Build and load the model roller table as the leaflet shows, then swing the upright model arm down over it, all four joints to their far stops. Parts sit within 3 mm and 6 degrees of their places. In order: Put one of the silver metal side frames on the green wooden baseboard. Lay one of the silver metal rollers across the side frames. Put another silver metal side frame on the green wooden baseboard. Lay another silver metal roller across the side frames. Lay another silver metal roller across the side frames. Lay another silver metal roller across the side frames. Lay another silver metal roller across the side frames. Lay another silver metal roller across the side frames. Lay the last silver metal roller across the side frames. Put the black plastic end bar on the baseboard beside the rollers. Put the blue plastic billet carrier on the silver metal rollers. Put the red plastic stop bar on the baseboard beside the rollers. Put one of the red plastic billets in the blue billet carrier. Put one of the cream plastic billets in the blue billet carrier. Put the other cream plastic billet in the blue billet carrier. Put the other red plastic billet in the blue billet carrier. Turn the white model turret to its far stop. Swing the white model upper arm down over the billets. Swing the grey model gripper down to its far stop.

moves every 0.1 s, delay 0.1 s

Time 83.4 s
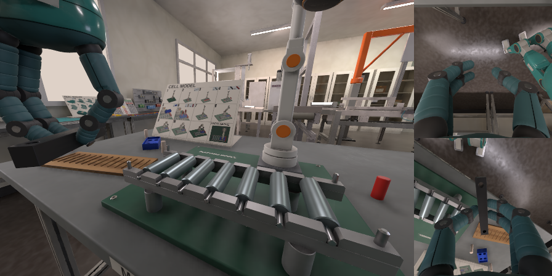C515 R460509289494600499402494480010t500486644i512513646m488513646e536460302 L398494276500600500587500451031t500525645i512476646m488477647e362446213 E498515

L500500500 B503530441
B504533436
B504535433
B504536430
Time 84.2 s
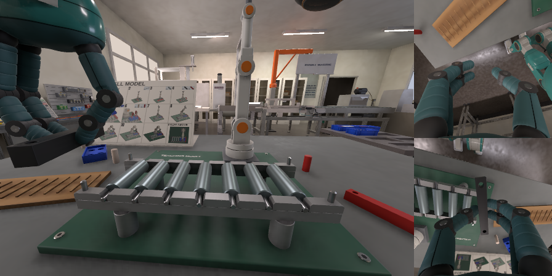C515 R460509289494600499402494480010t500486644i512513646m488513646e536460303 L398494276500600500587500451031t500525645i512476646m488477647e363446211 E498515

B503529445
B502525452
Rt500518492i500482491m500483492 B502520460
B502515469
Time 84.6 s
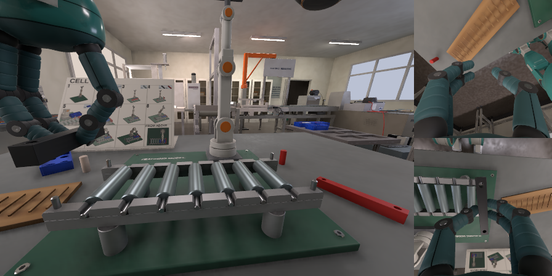C515 R460509289495600499402495480010t500486644i512513646m488513646e536460303 L398494276500600500587500451031t500525645i512476646m488477647e363446211 E498515

B501510479
B500505490
Rt500520491m500484493
hold
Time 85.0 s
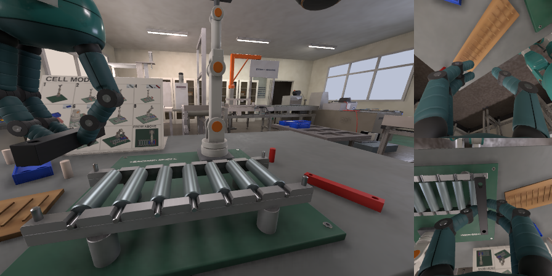C515 R460509290495600499402495480010t500485645i512512645m488512645e536460303 L398494276500600500587500451031t500525645i512476646m488477647e363446210 E498515

hold
hold
hold
hold
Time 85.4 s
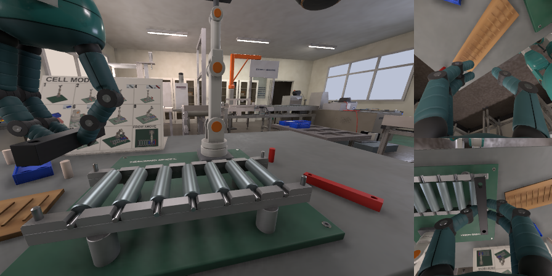C515 R460509290495600499402495480010t500485645i512512645m488512645e536460303 L398494276500600500587500451031t500525645i512476646m488477647e363446210 E498515

hold
E501504
E507521
E516544
E521560
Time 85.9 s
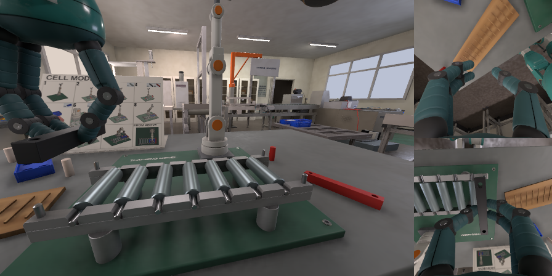C516 R460509290495600499402495481010t500485645i512512645m488512645e536459303 L398494277500600500587500451031t500525645i512476646m488477647e363445211 E499516

E519554
hold
hold
hold
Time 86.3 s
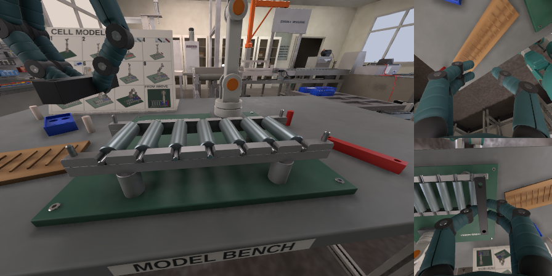C529 R465504293495600499401495489010t500485645i512512645m488512645e542454300 L402489285500600500583500444031t500525645i512476646m488477647e362440223 E503529

hold
hold
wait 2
R497507498
R494515497500501500500
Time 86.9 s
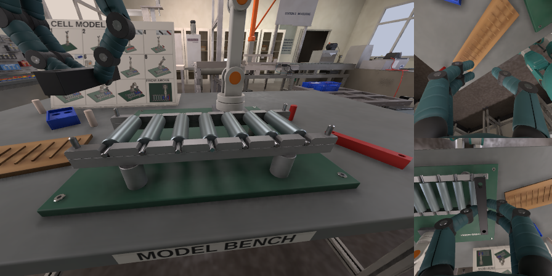C530 R466504293495600500401495489010t500485645i512512645m488512645e543454300 L403488286500600500582500443031t500525645i512476646m488477647e362440224 E503530

R495520497
R497519499500501501500
R499512499
hold
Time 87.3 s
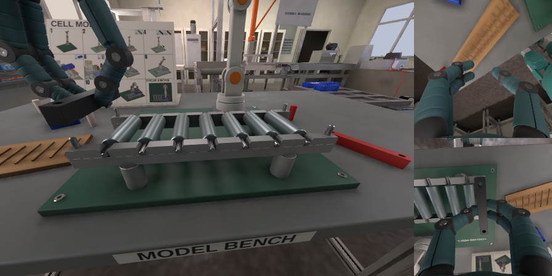C530 R464511292495600499401495490010t500485645i512512645m488512645e541458300 L403488286500600500582500443031t500525645i512476646m488477647e362440224 E503530

Ri500483493
hold
hold
R500501500500501499500
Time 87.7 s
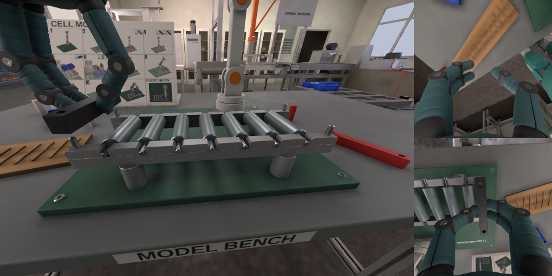C530 R464512292494600499401494491010t500485645i512512646m488513645e541459300 L403488286500600500582500443031t500525645i512476646m488477647e362440224 E503530

R500503499500501498500
R500504499500501498500
R500505499
R500506500500501499500t500519492i500484493m500485494
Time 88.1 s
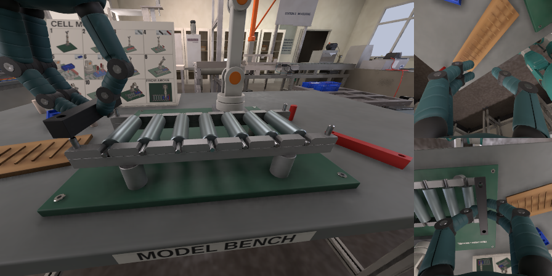C530 R464513292496600499400496492010t500485645i512512646m488513645e540459299 L403488286500600500582500443031t500525645i512476646m488477647e362440224 E503530

R500506500
R500505500
R500506500
R500506500t500518492i500485493m500486494
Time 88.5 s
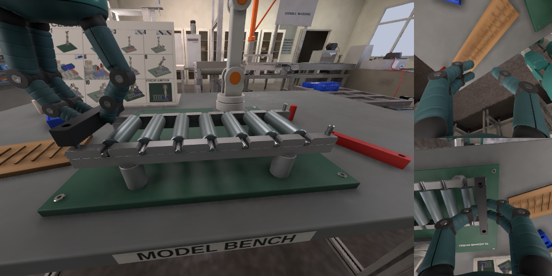C530 R464515292497600499400497493010t500485645i512512646m488513645e540460299 L403488286500600500582500443031t500525645i512476646m488477647e362440224 E503530

hold
R500501500t500517493i500486494m500487495
Rt500516493
Rm500488495
